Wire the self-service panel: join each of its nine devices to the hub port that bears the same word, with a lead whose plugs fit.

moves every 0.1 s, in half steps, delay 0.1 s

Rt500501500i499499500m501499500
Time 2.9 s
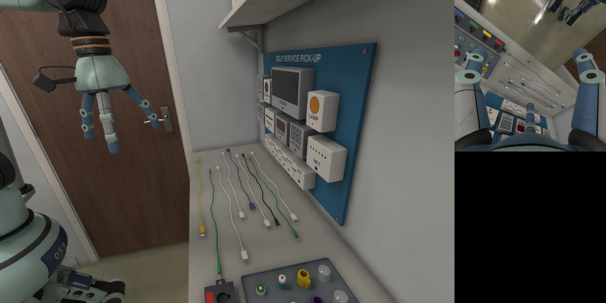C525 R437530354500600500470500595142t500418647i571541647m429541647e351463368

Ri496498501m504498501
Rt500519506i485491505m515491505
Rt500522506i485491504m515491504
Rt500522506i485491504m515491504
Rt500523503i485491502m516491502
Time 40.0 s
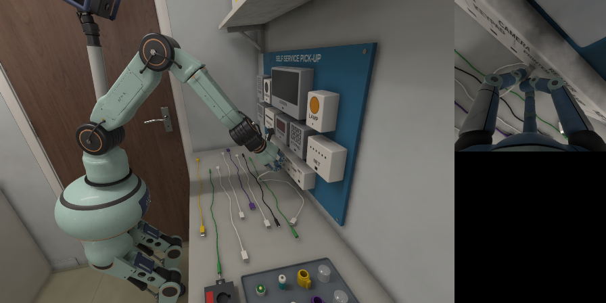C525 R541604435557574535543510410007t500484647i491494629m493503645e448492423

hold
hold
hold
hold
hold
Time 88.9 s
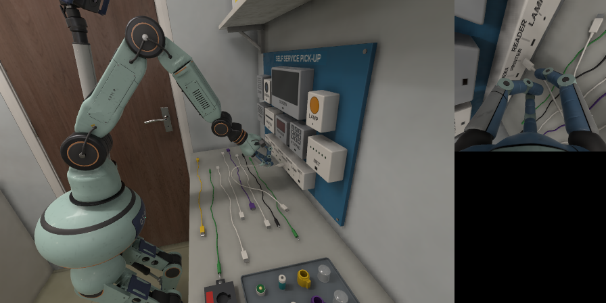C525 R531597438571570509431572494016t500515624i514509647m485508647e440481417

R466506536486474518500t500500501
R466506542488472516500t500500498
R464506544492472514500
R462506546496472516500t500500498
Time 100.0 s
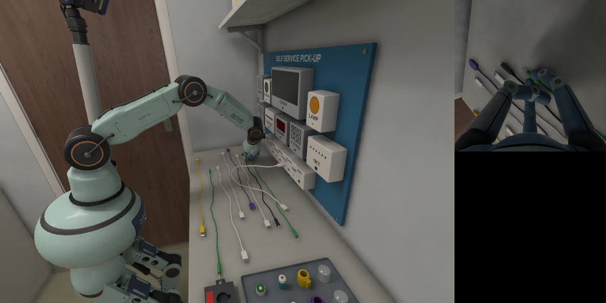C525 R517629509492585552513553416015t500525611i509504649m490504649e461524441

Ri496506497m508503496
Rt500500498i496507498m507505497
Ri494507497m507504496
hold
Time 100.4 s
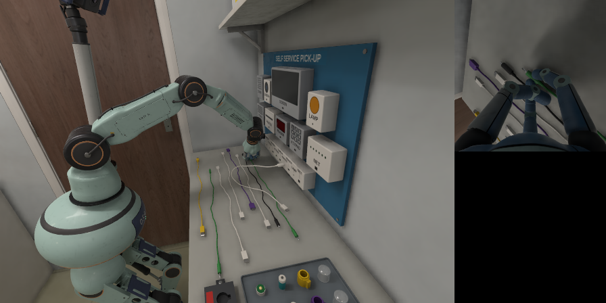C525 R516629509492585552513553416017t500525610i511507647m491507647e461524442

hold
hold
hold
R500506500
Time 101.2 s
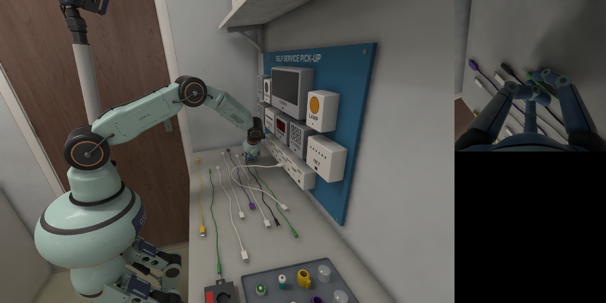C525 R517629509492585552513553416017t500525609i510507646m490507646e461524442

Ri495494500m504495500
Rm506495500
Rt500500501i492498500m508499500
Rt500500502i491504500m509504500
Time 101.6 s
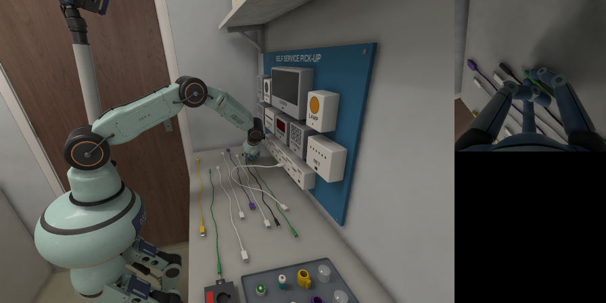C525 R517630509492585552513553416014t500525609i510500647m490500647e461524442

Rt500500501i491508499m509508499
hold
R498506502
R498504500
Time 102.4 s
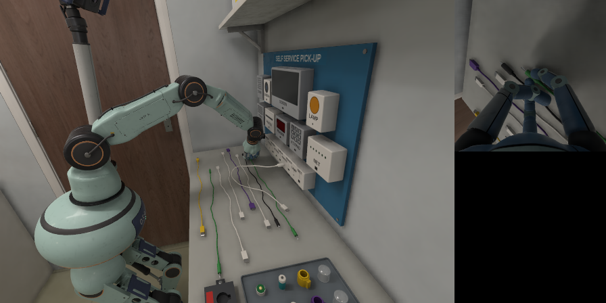C525 R517628509492585552513553416015t500525610i510505649m491505649e461524442

R500496500
R500496500
R500496500t500500501i500498498m499499498
Ri502498499m495499499
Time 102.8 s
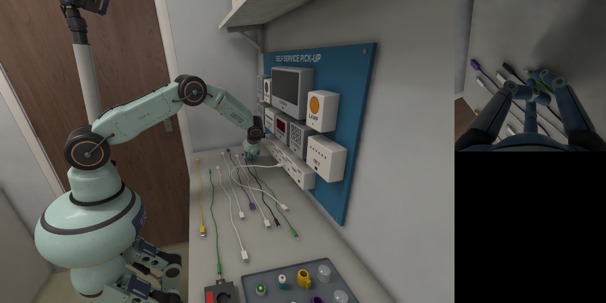C525 R517627509492585552513553416016t500525610i509507649m491507649e461523441

Rt500500501i505498498m493498499
Ri501499498m499498498
Ri498500499m503499499
Rt500500498i497500500m504500499
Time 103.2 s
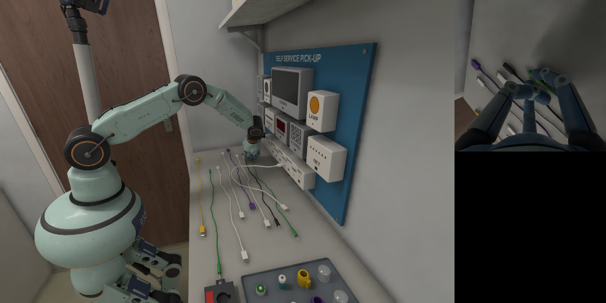C525 R517627509492585552513553416017t500525611i511505646m488505647e461523441

Rm503500500
R500504500m502500500
R500506500i499500500
R500506500t500500501
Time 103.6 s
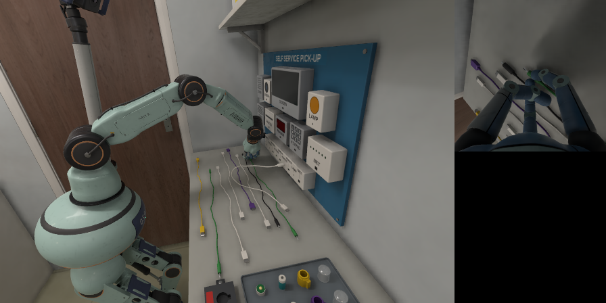C525 R517628509492585552513553416014t500525609i509504647m491505647e461523442

R500504500i499501500
R500504500m501501500
Rt500500497i499502500m501502500
Ri499503500m502503500
Ri498504500m502504500
Ri491499495m510498495
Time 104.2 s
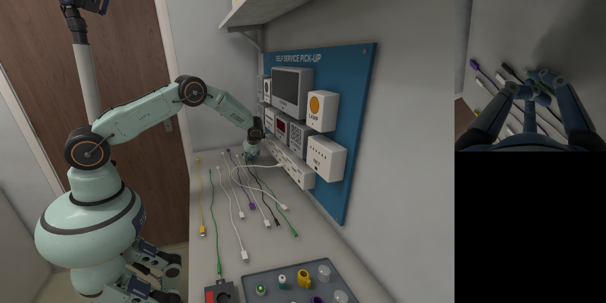C525 R517628509492585552513553416014t500525607i509504646m491504647e461524442

Ri486496492m514496492
Rt500500501i485496492m515496492
Ri485497492m515497492
Rt500500502i484498491m516498491
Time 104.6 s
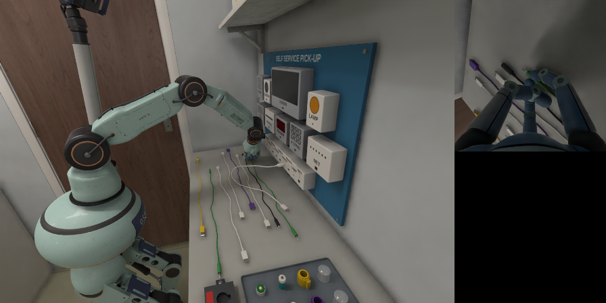C525 R517629509492585552513553416013t500525607i509503646m491503646e461524442

Rt500500502i483499491m517499491
hold
hold
hold
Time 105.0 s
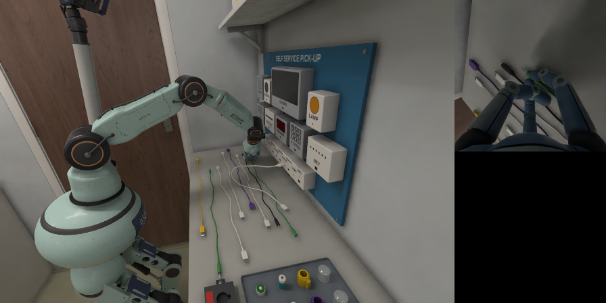C525 R517629509492585552513553416013t500526609i509503646m491503646e461524442

hold
Rt500500498i506504500m494504500
hold
Rt500500499i506503499m494503499
Ri506503500m494503500
Rt500500502i501501501m498501501
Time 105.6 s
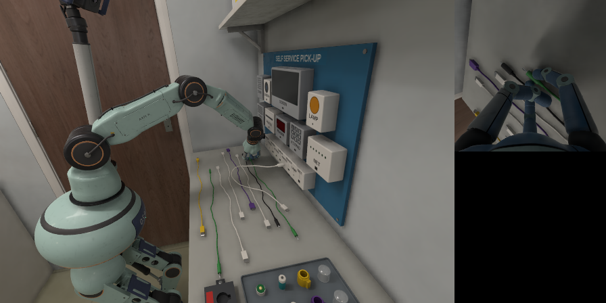C525 R517629509492585552513553416021t500526608i514507645m486507645e461524442

Rm501501501
Rt500500502i498500501m502500501
Rt500500502
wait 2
R500502498
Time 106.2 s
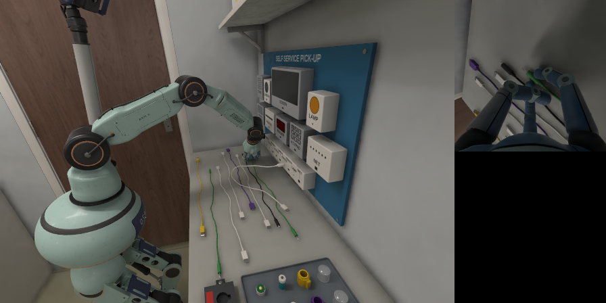C525 R517629509492585552513553416022t500526611i514508646m486508646e461524442

R500504498
hold
Ri499501501m501501501
Ri499502501m501503501
Ri498504502
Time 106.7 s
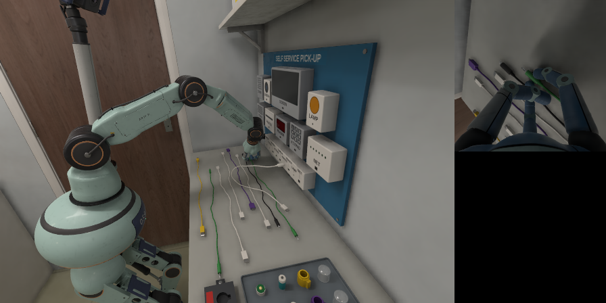C525 R517629509492585552513553416021t500526611i513507647m487507647e461524441

Ri492499500m508499500
Ri492500500m508499500
Ri492499500
Ri490499498
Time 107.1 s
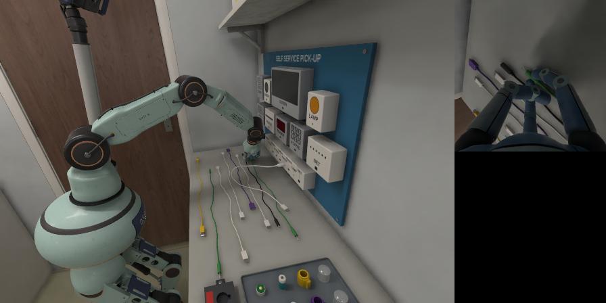C525 R517629509492585552513553416017t500526611i510505648m490506648e461524441

Ri487497495
Ri485496492
hold
hold
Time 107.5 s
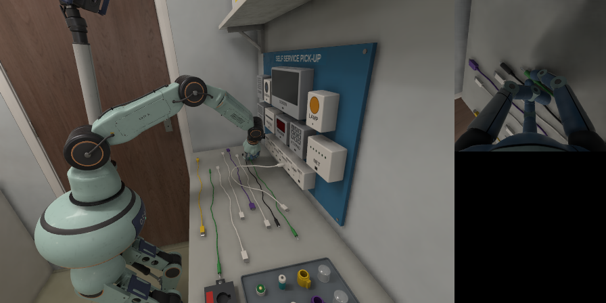C525 R517629509492585552513553416014t500526611i507503647m488505648e461524441

hold
hold
Rt500500498i506504500m498501500
Rt500500499m496502500
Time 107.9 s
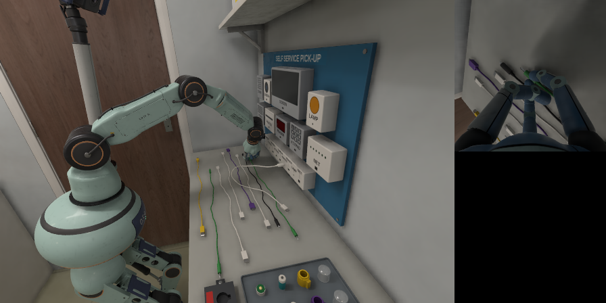C525 R517629509492585552513553416015t500526611i507503646m488505648e461524441

Ri506504500m495503500
Ri506505500m495504502
Rt500499497i505504500m495505503
Ri506504501m496506504
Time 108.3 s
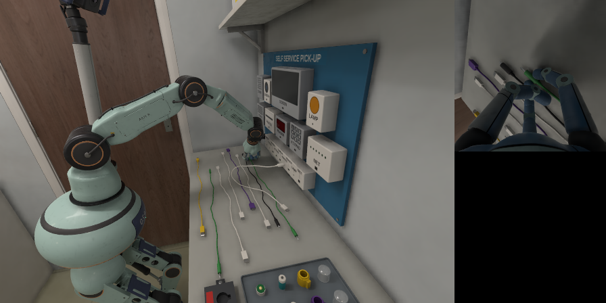C525 R517629509492585552513553416021t500526609i514508646m486505647e461524441

Ri506503502m498505503
Ri504502503m498506503
Ri500500502
Ri496498502
Rt500500501i495498501m497507502
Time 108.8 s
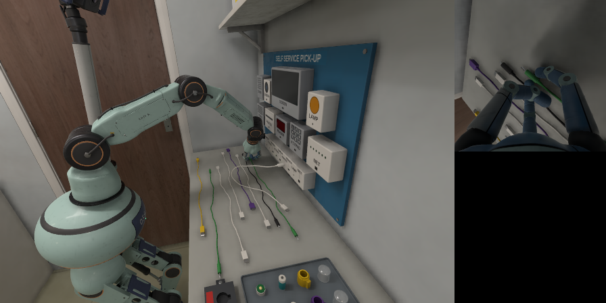C525 R517628509492585552513553416022t500525607i516508647m487505649e461524441

Rt500500502i494498500
hold
R500504502t500500503i504503499m499501500
Ri504502499
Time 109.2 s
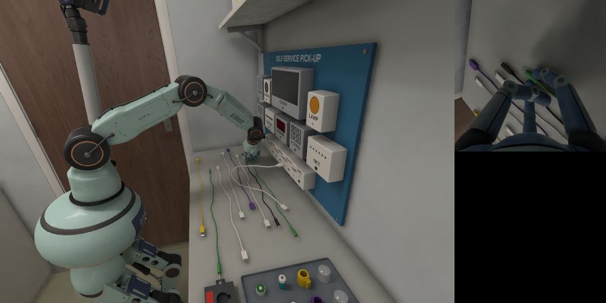C525 R517629509492585552513553416018t500525609i511505648m487505649e461524441

Ri503502499m499501500
R500502502
Ri502501500m498503501
Ri502501501m498504502
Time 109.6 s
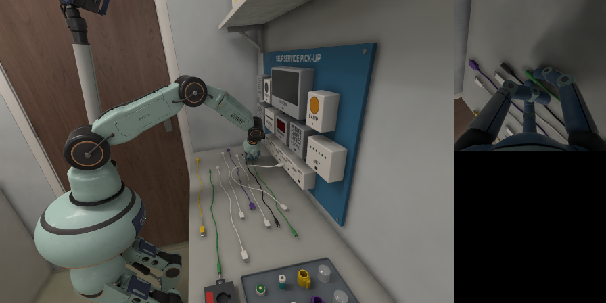C525 R517629509492585552513553416020t500525611i514507646m487505648e461524442

Ri496499501m502503500
Ri493498500m504504498
Ri492499500m506504497
Ri492499499m506503496
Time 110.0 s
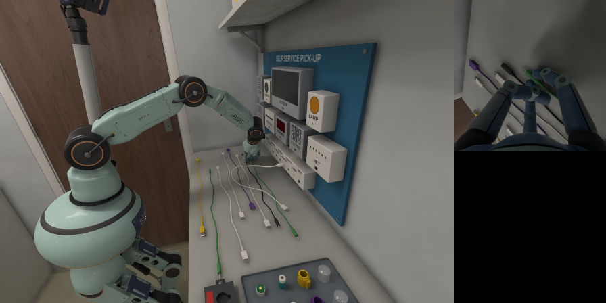C525 R517629509492585552513553416017t500525611i511506647m489507647e461524442

Ri492499498m507502497
Ri492500497m507499497
Ri493501496m507497499
hold
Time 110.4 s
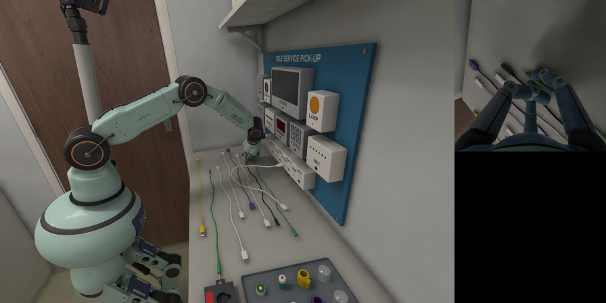C525 R517629509492585552513553416016t500525611i509505647m489508646e461524442

hold
Ri501502500m500498500
Ri502502500m500498499
Ri501503499
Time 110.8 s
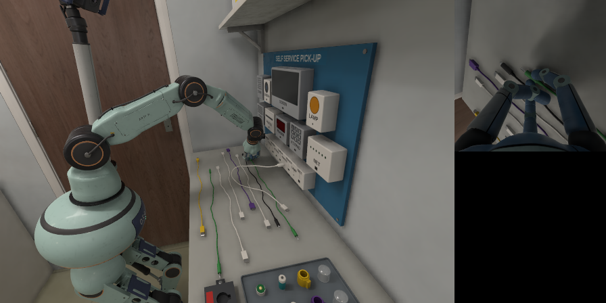C525 R517629509492585552513553416016t500525611i511505647m489506647e461524442

Rt500500497m501499498
Ri498503500
Ri496502500m502501499
Ri498499501m501502502
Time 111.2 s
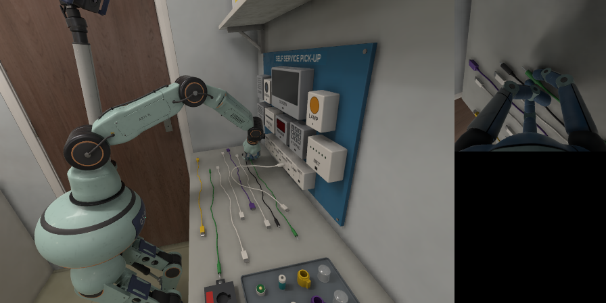C525 R517629509492585552513553416017t500525608i511507646m489505646e461524442

R498500500i497497501m501503502
R498498500t500500501i497497501m502503502
Rt500500502i496497500m502504501
Rt500500502i496498498m503503499
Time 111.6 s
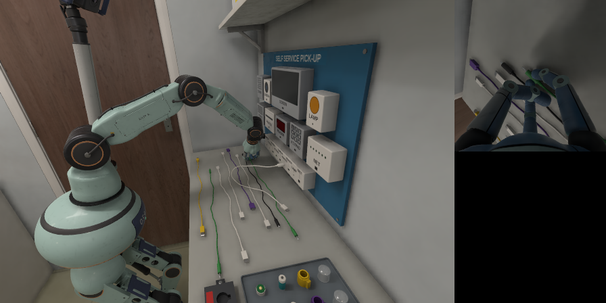C525 R516628509492585552513553416017t500525609i510505648m489507648e461523442

R502500500t500500502i497500497m504502497
Ri501503498
R500500500i503506500m503499497
R500498500
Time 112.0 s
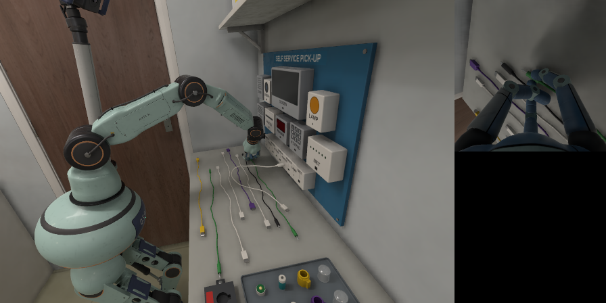C525 R517628509492585552513553416017t500525611i511506646m491508646e461523442

R500496500
Rt500500499i496497500m497497502
R500498500i495494499m498498502
R500498500t500501500i498497499
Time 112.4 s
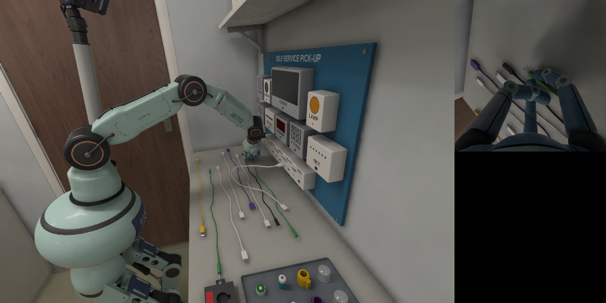C525 R517628509492585552513553416016t500525610i510506647m489506647e461523441

R500498500t500500501
Ri501501500
hold
Rt500500498
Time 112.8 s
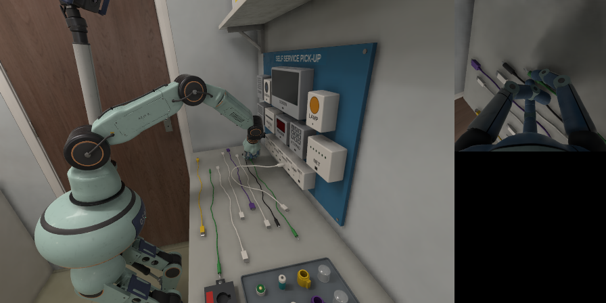C525 R517627509492585552513553416016t500525611i509505646m490505647e461523441

Rt500500497
R500494500t500475518i501501487m500501486
R500486500t500453523i512507489m489507488
R500482500t500456518i516509493m484509492
R500482500t500476507i512507496m488507496
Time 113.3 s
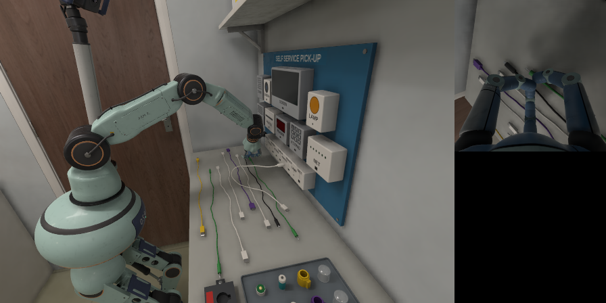C525 R517625509492585552513553416011t500492630i514508636m486508636e461522441

R500488500t500489502i505503497m495503497
hold
hold
Rt500499499
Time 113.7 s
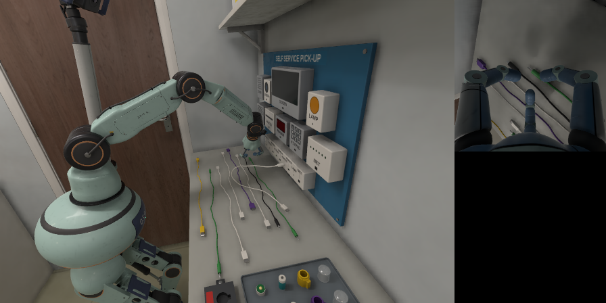C525 R517623509492585552513553416036t500474633i522513633m478513632e460520441

Rt500500499
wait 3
Rt500512501i494497502m506497502
hold
Ri494497502m506497502
Rt500503501i494497502m506496502
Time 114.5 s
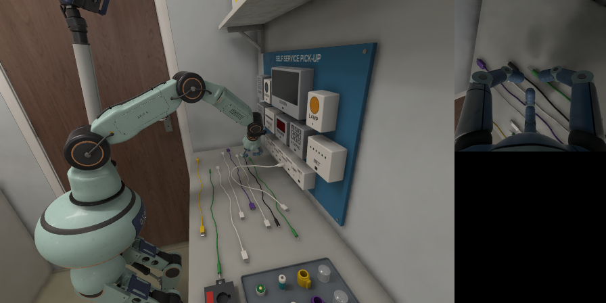C525 R517623509492585552513553416022t500485634i518510635m482511634e460520441

Ri494496502m506496502
Rt500500501i494496501m506496501
Rt500499502i494496501m506497501
Rt500499502i495497501m505497501
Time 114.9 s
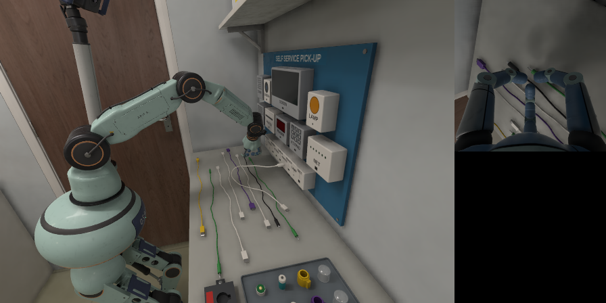C525 R517623509492585552513553416012t500486635i512507637m488507637e460520441

Rt500499502i498499502m503499502
Ri500500503m500500503
Rt500499501i502501503m498501503
Ri502502504m497501504
R496498500t500499501i503502504m497502504
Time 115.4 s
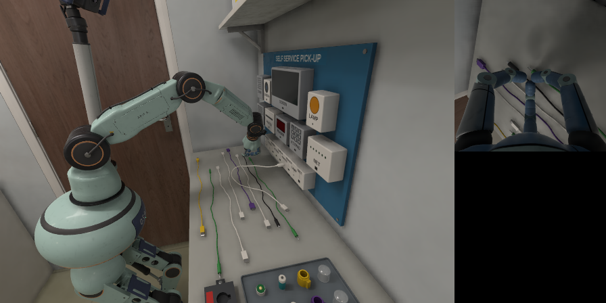C525 R517623509492585552513553416009t500484637i510505641m491506641e460520441

R482488500500506502500t500500501i503502503m497502503
R466480500502516508500t500499502i504502503m497502503
R454474498504536518500t500496505m497502503
R452472494506556530500t500492507i502501502m498501502
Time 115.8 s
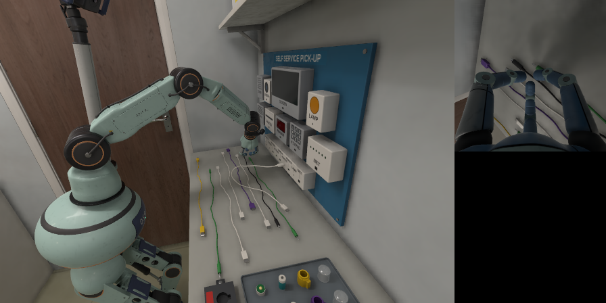C525 R511620509493584554502554416016t500483640i514508645m487508645e456512440

R462476494508562536500t500493506
R476484494510564538500
R488488496510564538500
R494486496508564538500
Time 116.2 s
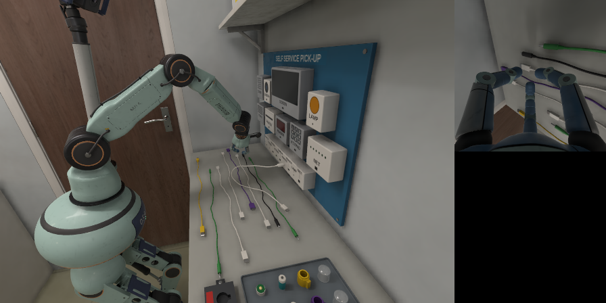C525 R504616508499579561450552431023t500476646i515509647m485509646e453504437

R500486496508564538500
R506484496510566536500
R506486500510566534500
R504484504510564534500
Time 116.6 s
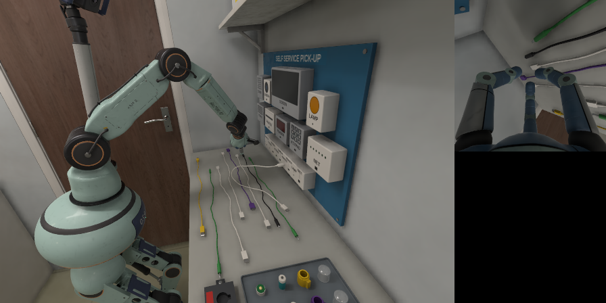C525 R505612507508576565411535470024t500475647i515509647m485509646e450499436

R500484508510566536500
R496486510508566534500
R492488512508566534500
R488490512510566534500
